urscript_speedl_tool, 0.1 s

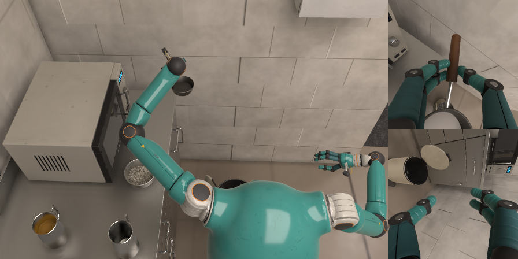R 550 1444 943, -87 43 24, -41 -90 11, 59, tips 0 -39 146, 12 38 147, -12 38 147. L -118 1066 1203, -12 65 75, 87 -30 40, 11, tips 0 15 145, 12 -14 147, -12 -13 147. Camera 2309, -2 78 62, 100 3 0

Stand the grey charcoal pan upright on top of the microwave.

speedl(in_tool([0.000, 0.000, 0.000, 0.00, 0.00, 0.00]), a=5) # right
rq_move(134) # right
set_thumb([0.000, 0.000, 0.000]) # right
set_index([0.000, 0.000, 0.000]) # right
set_middle([0.000, 0.000, 0.000]) # right
speedl(in_tool([0.120, -0.193, -0.031, 0.23, 0.07, -0.21]), a=5) # left
rq_move(255) # left
set_thumb([0.000, 0.000, 0.000]) # left
set_index([0.000, 0.000, 0.000]) # left
set_middle([0.000, 0.000, 0.000]) # left
